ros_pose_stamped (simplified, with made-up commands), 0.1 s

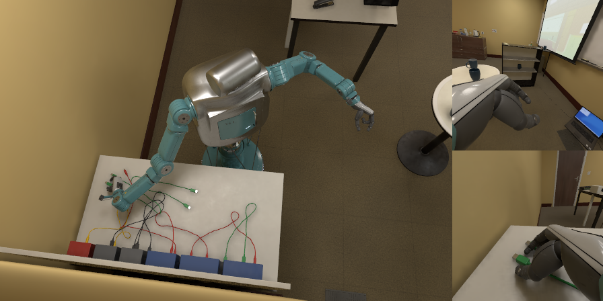R 57 -732 15, -43 -56 -70, -79 61 0, 18, tips 15 24 124, 15 69 125, 6 43 74. L 391 559 232, 69 -33 -64, -42 -91 0, 17, tips 15 -25 124, 15 -69 125, 6 -43 74. Base. Camera 831 -292 1781, -36 11 -92, 39 92 -4
right_pose: {position: {x: 0.0572, y: -0.7316, z: 0.0154}, orientation: {x: 0.409, y: -0.828, z: 0.170, w: 0.345}}
right_gripper: {position: 0.0178}
right_thumb: {thumb_x: 0.0147, thumb_y: 0.0236, thumb_z: 0.1244}
right_index: {index_x: 0.0155, index_y: 0.0694, index_z: 0.1254}
right_middle: {middle_x: 0.0064, middle_y: 0.0434, middle_z: 0.0740}
left_pose: {position: {x: 0.3909, y: 0.5591, z: 0.2316}, orientation: {x: 0.885, y: -0.195, z: 0.412, w: 0.093}}
left_gripper: {position: 0.0167}
left_thumb: {thumb_x: 0.0149, thumb_y: -0.0247, thumb_z: 0.1244}
left_index: {index_x: 0.0152, index_y: -0.0694, index_z: 0.1254}
left_middle: {middle_x: 0.0063, middle_y: -0.0434, middle_z: 0.0737}
base: {forward: 0.0000, left: 0.0000, turn_left: 0.000}

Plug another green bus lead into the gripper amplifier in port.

right_pose: {position: {x: 0.0572, y: -0.7316, z: 0.0094}, orientation: {x: 0.409, y: -0.828, z: 0.170, w: 0.344}}
right_gripper: {position: 0.0177}
right_thumb: {thumb_x: 0.0144, thumb_y: 0.0242, thumb_z: 0.1243}
right_index: {index_x: 0.0155, index_y: 0.0694, index_z: 0.1253}
right_middle: {middle_x: 0.0063, middle_y: 0.0431, middle_z: 0.0742}
left_pose: {position: {x: 0.3908, y: 0.5590, z: 0.2317}, orientation: {x: 0.885, y: -0.195, z: 0.412, w: 0.093}}
left_gripper: {position: 0.0169}
left_thumb: {thumb_x: 0.0144, thumb_y: -0.0248, thumb_z: 0.1247}
left_index: {index_x: 0.0151, index_y: -0.0690, index_z: 0.1254}
left_middle: {middle_x: 0.0058, middle_y: -0.0435, middle_z: 0.0733}
